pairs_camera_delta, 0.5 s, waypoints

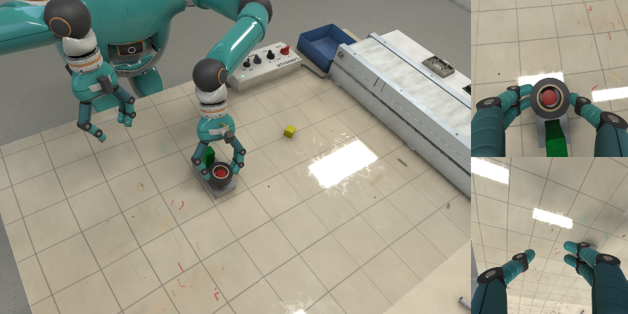R -261 -64 759, 7 71 70, 59 -60 54, 44, tips 0 -31 146, 12 30 146, -12 30 147. L -36 32 870, 8 88 47, -91 26 -32, 54, tips 0 37 145, 12 -33 147, -12 -34 147. Camera 774, 10 -61 -79

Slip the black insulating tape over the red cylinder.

R: position x=+0 y=+0 z=+0 grip=+1 thumb thumb_x=+0 thumb_y=+0 thumb_z=+0 index index_x=+0 index_y=+0 index_z=+0 middle middle_x=+0 middle_y=+0 middle_z=-1 | L: position x=-1 y=+8 z=+10 grip=-15 thumb thumb_x=+0 thumb_y=-12 thumb_z=-2 index index_x=+0 index_y=+9 index_z=-1 middle middle_x=+0 middle_y=+9 middle_z=-1
